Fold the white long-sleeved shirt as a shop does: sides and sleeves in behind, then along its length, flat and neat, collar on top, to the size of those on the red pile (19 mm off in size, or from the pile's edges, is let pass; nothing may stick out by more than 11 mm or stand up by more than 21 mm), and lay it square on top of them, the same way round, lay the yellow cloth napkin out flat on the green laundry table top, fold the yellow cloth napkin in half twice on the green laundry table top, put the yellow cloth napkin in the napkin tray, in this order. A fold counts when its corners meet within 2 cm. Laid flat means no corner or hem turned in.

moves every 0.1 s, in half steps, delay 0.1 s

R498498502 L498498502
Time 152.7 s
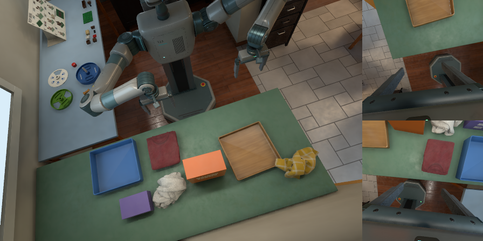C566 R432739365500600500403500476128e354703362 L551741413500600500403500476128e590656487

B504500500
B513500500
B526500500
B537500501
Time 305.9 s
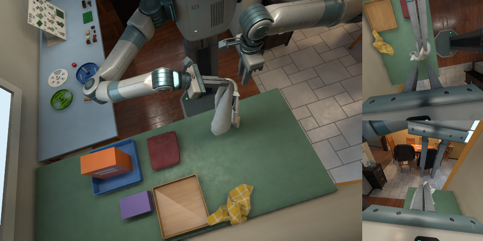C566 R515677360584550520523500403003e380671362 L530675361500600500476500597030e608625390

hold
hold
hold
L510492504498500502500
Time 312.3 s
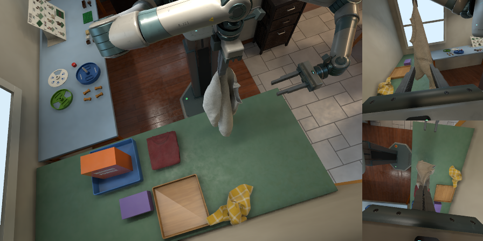C566 R509653355491600498524500403003e430601359 L571715370404518476476500597050e658690467

hold
hold
hold
hold
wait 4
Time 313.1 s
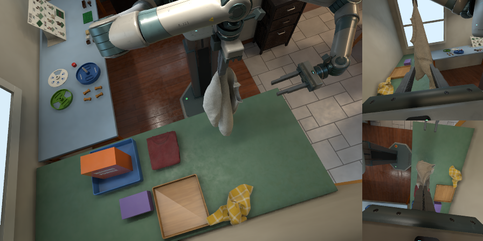C566 R509653355491600498524500403003e430601359 L571715370404518476476500597050e658690467

hold
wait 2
R496498502500498500500 L494500504
R496498502500494500500 L492500504
R496496502500486498500e500492504 L486500505
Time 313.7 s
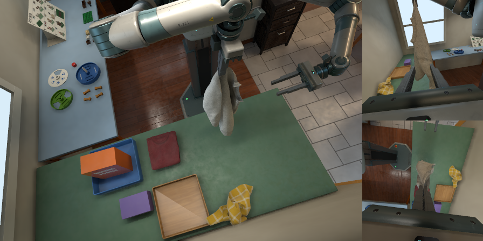C566 R509653355491600498524500403003e430601359 L571715370405518476476500597050e658690467

R498496504500480498500e498482510 L480500505500500498500
R496496504500476498500 L476500505
R496496504500476498500 L476500505500500496503
R496498502502474498500 L476500505
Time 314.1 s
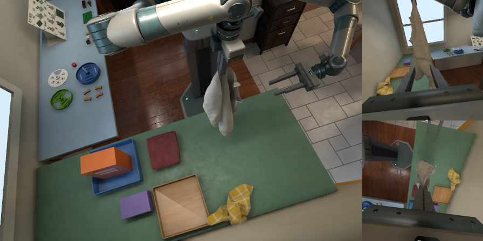C566 R509653355492600497534500406003e430599360 L568715370405518476476500597050e657690467

R496500500502474500500 L474500507500500496495
R498500500502474500500 L474500507
R498498502500474498500e502508496 L474498507500500496496
R496498504500474498500 L474496507
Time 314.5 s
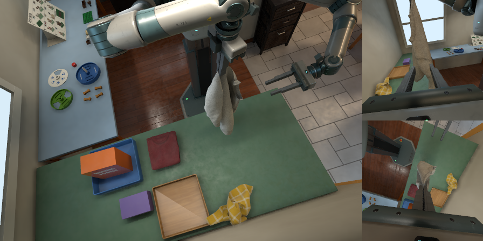C566 R509653355493600497548501412003e429601359 L564716371405520476476500597048e657690466

R496496502502474498500 L472496505
R496498502502472498500 L470496505500500498500
R496498500502472500500 L472496505502500496500
R496498500502474500500 L474496505502500496503
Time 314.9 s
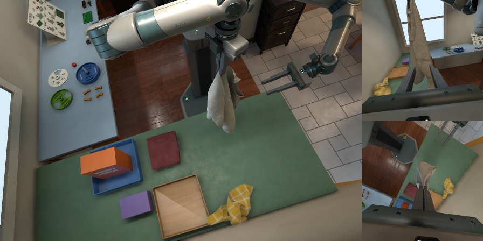C566 R509653355494600497561501421003e429602358 L560715372405522476476500597047e657691465

R498498502502474500500e502506496 L474498507
R498498504500474498500e498494504 L474500509500500496496
R498496504500474498500e494484510 L474500509500500496495
R496496504500474498500 L474498509
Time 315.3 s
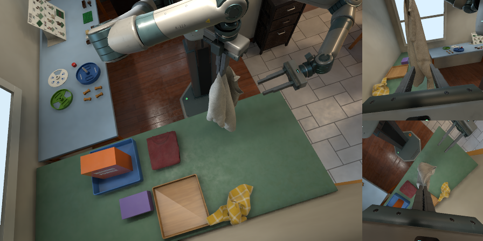C566 R509653355495600497573502432003e429603358 L556715372406524477476500597047e657690464

R496496504502474498500 L474500507500500498500
R496498502502474498500 L474502505500500496500
R496498502502474498500 L474502505
R496498502502474498500 L474502505500500496500e499496484
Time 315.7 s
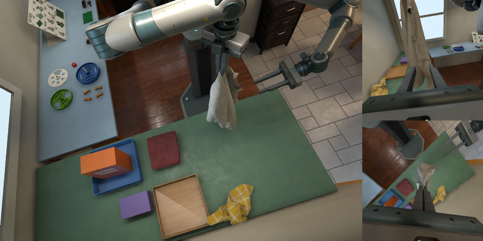C566 R509653355496600497583502445003e427602358 L551716373406525477476500597045e657691463

R496498502502474498500 L472500507500500498503
R496498502500474500500e502508496 L472500507500500496500
R496498502500474500500 L472500507502500496495
R498496502500472500500 L472498507
